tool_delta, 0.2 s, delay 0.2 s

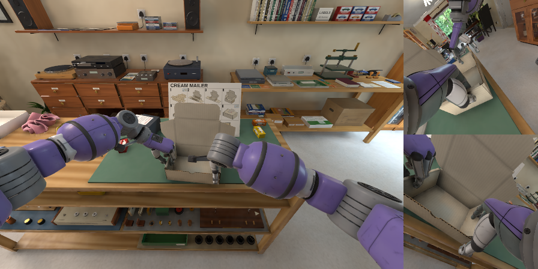R 51 460 369, 1 100 -3, 8 3 100, 51, tips 15 2 124, 16 92 126, 7 44 74, -10 41 66. L -133 467 412, 11 99 0, -99 11 0, 0, tips 15 -40 123, 16 -57 124, 6 -45 63, -10 -43 55. Base. Head 0 38. Camera 1372, 0 62 79, 100 0 0

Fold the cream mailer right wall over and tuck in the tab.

R497500501500499501501t500501500i498501500m500500500r500500499 L500502505499500500500t503466482i509538474m500500500r500501501 B500500500 E499500
